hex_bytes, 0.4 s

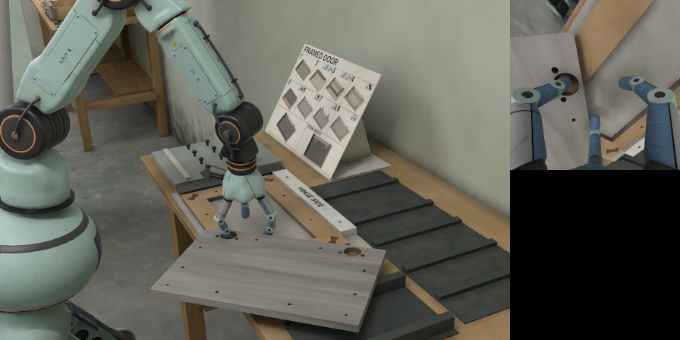R -55 672 1190, 0 99 14, 84 -7 54, 80, tips 0 -48 147, 41 24 146, -41 24 147. Base. Camera 699, -2 41 91, 100 5 0

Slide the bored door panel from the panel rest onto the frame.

7F284C8027C67DAA116FE800800800800800800800800800800800800
